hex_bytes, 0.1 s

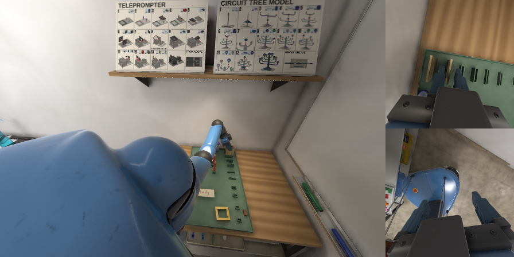R 278 763 -176, 0 100 0, 50 0 -87, 94. L 274 662 697, 50 87 -6, -11 0 -99, 23. Base. Head 60 35. Camera 1550, 0 57 82, 100 0 0

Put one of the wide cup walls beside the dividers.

8008008008008008000007EB80081C800800800C17800800800800800
